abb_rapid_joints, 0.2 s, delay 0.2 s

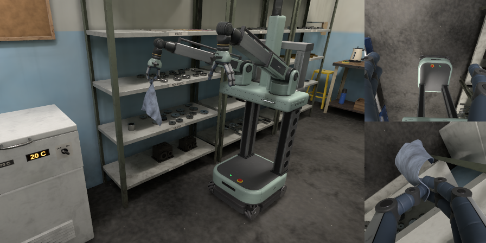R joints 17 105 265 0 -91 13, 739 -381 1063, 23 -7 -97, 84 -49 24, 0, tips 0 -5 146, 12 4 148, -12 4 147. L joints 0 114 276 0 -114 90, 684 170 1163, 0 0 -100, 0 -100 0, 126, tips 0 75 145, 12 -74 147, -12 -74 147. Torso joints 610. Camera 1621 976 1442, -60 -70 -38, -77 64 2
T_ROB_R: MoveAbsJ [17.0,105.3,265.4,0.0,-91.3,12.9], vmax, fine, tool0;
T_ROB_R: g_MoveTo 0.0;
T_ROB_R: Set_thumb [0.0,-5.1,145.7];
T_ROB_R: Set_index [11.5,3.9,147.9];
T_ROB_R: Set_middle [-11.5,3.9,146.8];
T_ROB_L: MoveAbsJ [0.1,114.5,275.6,0.0,-114.5,89.9], vmax, fine, tool0;
T_ROB_L: g_MoveTo 126.1;
T_ROB_L: Set_thumb [0.0,75.2,145.4];
T_ROB_L: Set_index [11.5,-74.1,146.5];
T_ROB_L: Set_middle [-11.5,-74.1,146.5];
Set_torso [610.0];

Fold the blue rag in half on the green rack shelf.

T_ROB_R: MoveAbsJ [17.2,104.6,270.1,-0.1,-90.0,38.3], vmax, fine, tool0;
T_ROB_R: Set_thumb [0.0,8.6,139.0];
T_ROB_R: Set_index [11.5,-9.9,141.5];
T_ROB_R: Set_middle [-11.5,-6.3,142.0];
